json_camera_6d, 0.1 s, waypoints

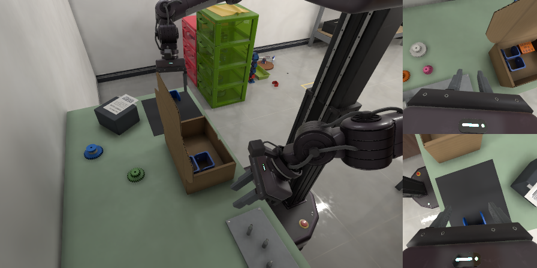R -114 -179 910, 5 92 40, -99 10 -12, 88. L 85 141 522, -58 60 55, -3 -69 72, 36. Base. Camera 1396, 0 -72 -69
{"right": {"position": [-0.114, -0.179, 0.910], "rotation": [0.153, 0.386, -0.910, -0.987, 0.104, -0.121], "gripper": 0.088}, "left": {"position": [0.085, 0.141, 0.522], "rotation": [-0.816, -0.399, -0.418, -0.033, -0.690, 0.723], "gripper": 0.036}, "base": [0.000, 0.000, 0.000]}

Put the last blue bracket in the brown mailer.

{"right": {"position": [-0.133, -0.210, 0.963], "rotation": [0.391, 0.343, -0.854, -0.910, 0.285, -0.302], "gripper": 0.088}, "left": {"position": [0.085, 0.141, 0.522], "rotation": [-0.817, -0.398, -0.418, -0.033, -0.691, 0.722], "gripper": 0.036}, "base": [0.000, 0.001, -0.001]}
